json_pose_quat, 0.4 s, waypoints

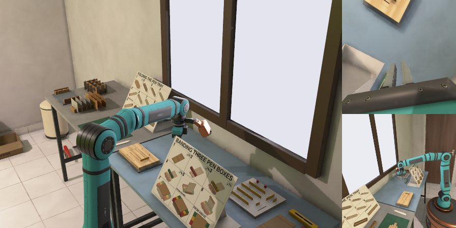R 552 351 143, -1 0 -100, 54 84 0, 14. Base. Camera -23 -1205 1115, 29 85 -43, 94 -34 -2
{"arm": {"position": [0.552, 0.351, 0.143], "rotation": [0.004, -0.279, -0.960, 0.000], "gripper": 0.014}, "base": [0.000, 0.000, 0.000]}

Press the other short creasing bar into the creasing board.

{"arm": {"position": [0.635, 0.282, 0.157], "rotation": [0.001, -0.515, -0.857, 0.001]}, "base": [0.000, 0.000, -0.001]}
